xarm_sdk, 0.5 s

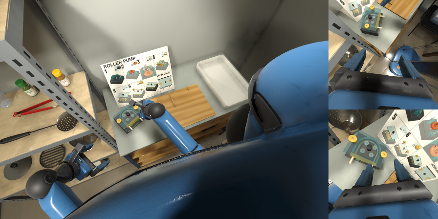R 501 -108 168, 62 16 -77, 67 -61 42, 59. L 335 155 255, 32 -48 -82, -92 -36 -15, 94. Camera 87 -31 912, 41 -22 -88, -48 -88 0
right.set_servo_cartesian([500.9, -107.9, 168.2, 151.2, -29.2, 62.7])
right.set_gripper_position(538)
left.set_servo_cartesian([335.4, 155.1, 255.3, -169.5, -33.6, -74.7])
left.set_gripper_position(850)

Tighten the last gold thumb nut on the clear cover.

finish()
